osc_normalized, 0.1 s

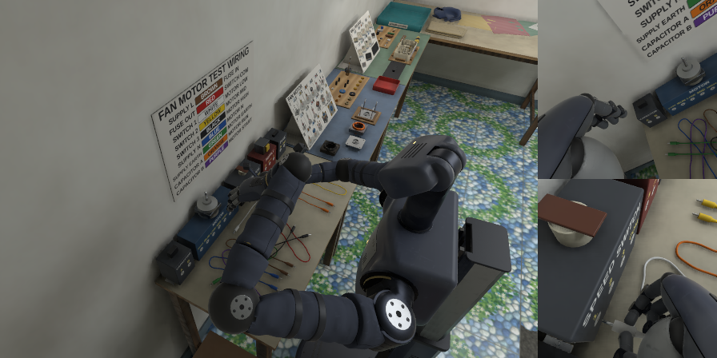R 616 -304 40, 45 26 -85, -10 -93 -34, 1, tips 18 35 106, 19 56 108, 6 45 63, -10 43 56, -22 42 51. L 438 51 447, 0 0 -100, -100 0 0, 96, tips 15 12 123, 21 -106 124, 4 -106 125, -13 -107 122, -28 -104 102. Camera 187 613 1166, 25 -66 -70, -93 -37 1

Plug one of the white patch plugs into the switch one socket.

[0.011, -0.006, -0.001, 0.000, 0.000, 0.000, 1.00, 0.000, 0.000, 0.000, 0.000, 0.000, 0.000, 0.000, 0.000, 0.000, 0.000, 0.000, 0.000, 0.000, 0.000, 0.000, 0.000, 0.000, 0.000, 0.000, 0.000, 0.000, -1.00, 0.000, 0.000, 0.000, 0.000, 0.000, 0.000, 0.000, 0.000, 0.000, 0.000, 0.000, 0.000, 0.000, 0.000, 0.000]
